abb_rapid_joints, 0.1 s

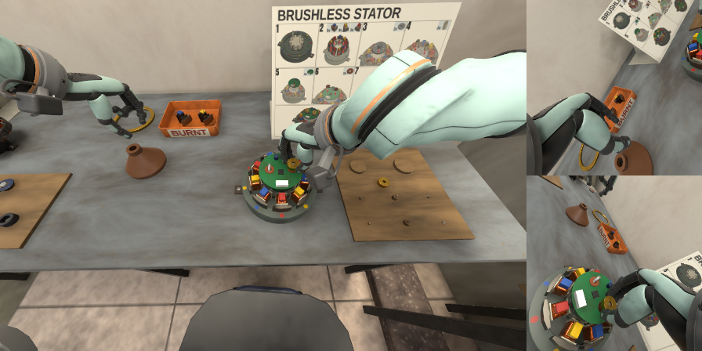R joints 113 63 -75 134 96 -80 91, 429 -38 950, -1 0 -100, 81 58 -1, 18, tips 12 24 104, 21 54 105, 5 55 106. L joints 120 106 -85 131 112 -74 61, 466 273 1001, 0 0 -100, -97 26 0, 16, tips 13 -19 104, 13 -59 105, 6 -36 62. Torso joints 138. Base. Head 3 41. Camera 215 6 1231, 54 4 -84, 6 -100 -2
T_ROB_R: MoveAbsJ [112.7,63.3,-74.6,134.5,96.3,-79.8,91.0], vmax, fine, tool0;
T_ROB_R: g_MoveTo 17.9;
T_ROB_R: Set_thumb [12.0,24.1,104.2];
T_ROB_R: Set_index [20.7,54.1,105.4];
T_ROB_R: Set_middle [5.2,55.1,105.6];
T_ROB_L: MoveAbsJ [120.0,106.2,-85.0,131.5,112.1,-73.6,61.1], vmax, fine, tool0;
T_ROB_L: g_MoveTo 16.1;
T_ROB_L: Set_thumb [13.2,-18.9,104.3];
T_ROB_L: Set_index [12.9,-58.9,105.2];
T_ROB_L: Set_middle [5.5,-36.2,62.0];
Set_torso [138.4];
Set_base [0.0,0.0,0.0];
Set_head [3.4,41.3];

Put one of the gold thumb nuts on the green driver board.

T_ROB_R: MoveAbsJ [124.8,55.8,-84.6,134.5,101.3,-95.5,130.0], vmax, fine, tool0;
T_ROB_R: g_MoveTo 3.2;
T_ROB_R: Set_thumb [14.7,39.7,99.5];
T_ROB_R: Set_index [19.0,45.6,103.0];
T_ROB_R: Set_middle [5.0,47.3,102.4];
T_ROB_L: MoveAbsJ [120.1,106.2,-84.9,131.5,112.1,-73.6,61.1], vmax, fine, tool0;
T_ROB_L: g_MoveTo 16.2;
T_ROB_L: Set_thumb [13.5,-19.1,103.9];
T_ROB_L: Set_index [12.9,-58.7,105.2];
T_ROB_L: Set_middle [5.5,-37.0,61.6];
Set_base [-0.2,0.0,0.0];
Set_head [3.4,41.4];
